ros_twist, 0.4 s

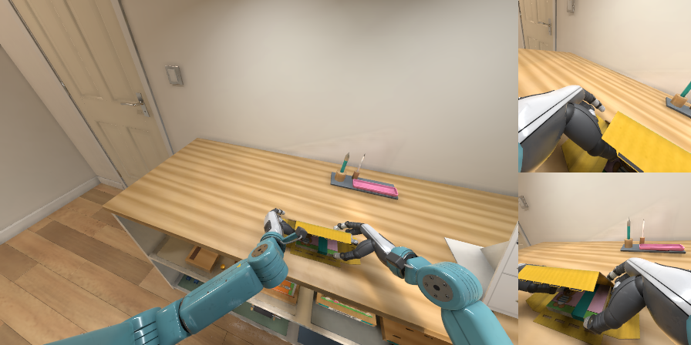R 478 -148 35, 11 74 -67, 99 -12 3, 50, tips 15 3 124, 16 93 125, 6 44 74. L 526 -9 25, 58 -58 -56, -70 -71 1, 49, tips 17 -3 124, 15 -91 125, 6 -44 74. Base. Head 12 38. Camera 159 18 506, 77 16 -62, 21 -98 0

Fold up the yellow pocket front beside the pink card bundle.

right_twist: {linear: {x: 0.034, y: -0.007, z: 0.027}, angular: {x: -0.01, y: 0.01, z: 0.02}}
right_gripper: {position: 0.047}
right_thumb: {thumb_x: 0.000, thumb_y: 0.000, thumb_z: 0.000}
right_index: {index_x: -0.002, index_y: -0.002, index_z: -0.001}
right_middle: {middle_x: 0.000, middle_y: 0.000, middle_z: 0.000}
left_twist: {linear: {x: 0.001, y: 0.002, z: 0.012}, angular: {x: 0.00, y: 0.00, z: 0.00}}
left_gripper: {position: 0.046}
left_thumb: {thumb_x: 0.000, thumb_y: 0.000, thumb_z: 0.000}
left_index: {index_x: 0.000, index_y: 0.000, index_z: 0.000}
left_middle: {middle_x: 0.000, middle_y: 0.000, middle_z: 0.000}
cmd_vel: {linear: {x: 0.000, y: 0.000}, angular: {z: 0.000}}
head: {pan: 0.00, tilt: 0.00}
